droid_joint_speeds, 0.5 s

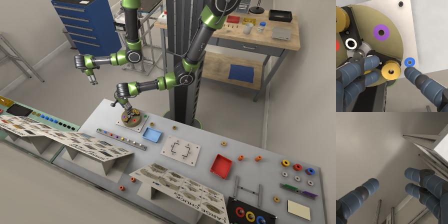R joints 51 1 92 -39 -85 -101, 276 -579 962, -1 0 -100, 64 77 0, 34, tips 0 -26 146, 12 25 147, -12 25 146. L joints -51 13 74 34 -62 121, 359 -210 942, 0 -1 -100, -17 -98 1, 33, tips 0 25 145, 12 -25 146, -12 -24 147. Torso joints 838. Base. Camera 762 405 1808, -48 -32 -81, -50 86 -4

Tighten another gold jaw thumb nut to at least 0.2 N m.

[0.00, 0.00, 0.00, 0.00, 0.00, 0.00, 0.73, 0.000, 0.000, 0.000, 0.000, 0.000, 0.000, 0.000, 0.000, 0.000, 0.00, 0.00, -0.01, 0.00, 0.01, 0.00, 0.84, 0.000, -0.013, 0.000, 0.000, 0.015, 0.000, 0.000, 0.017, 0.000, 0.000, 0.000, 0.000, 0.000]
